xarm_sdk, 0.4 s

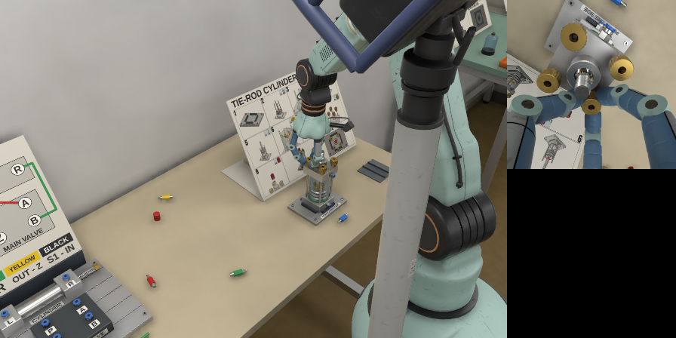R 430 -78 159, 0 0 -100, -19 98 0, 13, tips 0 -15 145, 13 6 145, -11 8 144. Base. Camera -307 653 916, 64 -47 -61, -60 -80 0
arm.set_servo_cartesian([430.0, -78.2, 159.2, 180.0, 0.2, -168.8])
arm.set_gripper_position(78)
arm.move_thumb(0.0, -14.9, 145.0)
arm.move_index(13.4, 5.9, 144.7)
arm.move_middle(-11.3, 8.5, 144.5)
base.move(0.0, 0.0, 0.0)

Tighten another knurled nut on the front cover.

arm.set_servo_cartesian([429.9, -78.3, 157.2, 179.8, 0.0, -171.1])
arm.set_gripper_position(0)
arm.move_thumb(0.0, -0.1, 137.2)
arm.move_index(-7.7, -0.9, 132.7)
arm.move_middle(4.7, -5.5, 132.4)
base.move(-0.1, 0.0, 0.0)
